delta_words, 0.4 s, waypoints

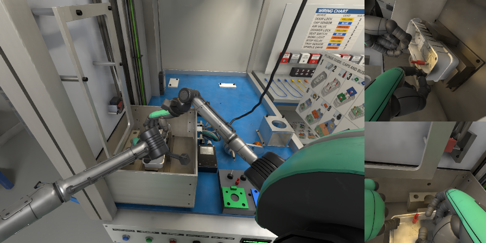R -103 447 494, -19 94 -29, -84 0 55, 10, tips 18 29 106, 18 65 108, 7 44 74, -10 40 66, -21 39 60. L -143 474 385, -48 88 -8, 0 -9 -100, 0, tips 33 -78 95, 29 -110 121, 5 -40 64, -10 -37 59, -22 -38 54. Base. Head -36 36. Camera 1437, 1 60 80, 100 -2 0

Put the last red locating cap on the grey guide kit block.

R left 13 down 14 near 7 tipaway 0t500499500m500500500r500500500l500500500 L left 1 down 8 near 2 tipnear 2t500500500i505503501m500500500r500500501l500500500 B500500500
